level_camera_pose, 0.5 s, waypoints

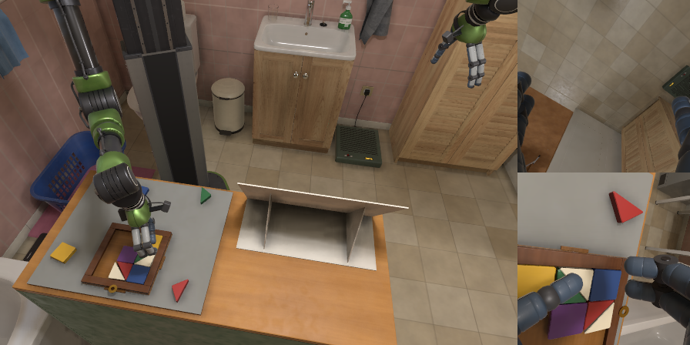R -259 801 417, 22 86 -46, 13 -50 -86, 35, tips 0 -26 129, 12 25 131, -12 25 131. L 571 482 823, 13 99 -6, -36 10 93, 126, tips 0 75 145, 12 -74 147, -12 -74 147. Base. Camera 897, 3 75 66, 100 -3 0
R435700354522586454513450414035t500500500i500500500m500500500 L643621456513599494464510593126t500500500i500500500m500500500 B500500500

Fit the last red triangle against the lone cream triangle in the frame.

R444703345509598481428493431035t500501500
